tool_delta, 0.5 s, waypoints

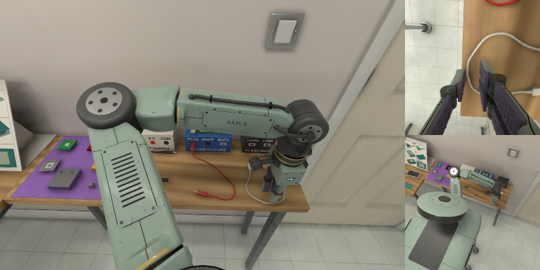R 196 465 287, 0 100 0, -3 0 100, 20. Base. Head 0 41. Camera 516, 0 66 75, 100 0 0

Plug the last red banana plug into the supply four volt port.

R534515473500500432507 B500500500 E500500
